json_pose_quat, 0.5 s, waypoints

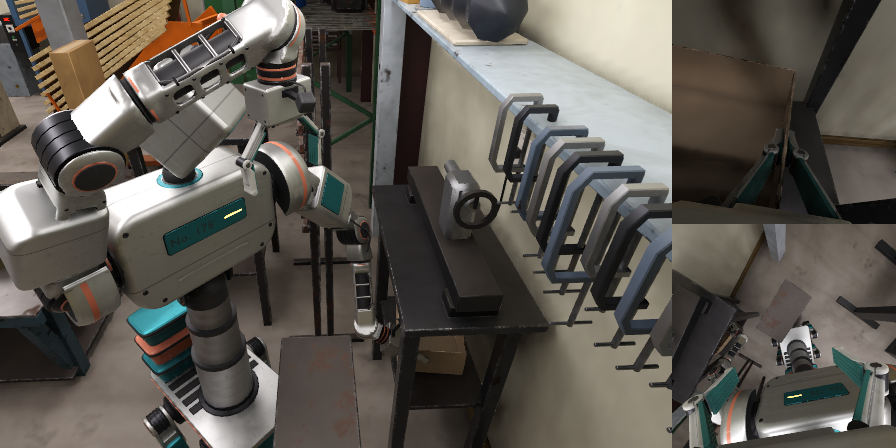R 338 60 1439, 0 0 -100, 0 -100 0, 144. L 425 567 528, 65 51 -56, 61 -79 -1, 3. Camera 887 -396 1821, -56 60 -57, 74 68 -1
{"right": {"position": [0.338, 0.060, 1.439], "rotation": [0.000, -1.000, 0.000, 0.001], "gripper": 0.144}, "left": {"position": [0.425, 0.567, 0.528], "rotation": [0.154, -0.838, -0.282, -0.441], "gripper": 0.003}}

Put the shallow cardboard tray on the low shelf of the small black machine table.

{"right": {"position": [0.337, 0.060, 1.439]}, "left": {"position": [0.437, 0.577, 0.501], "rotation": [0.173, -0.831, -0.314, -0.426], "gripper": 0.000}}
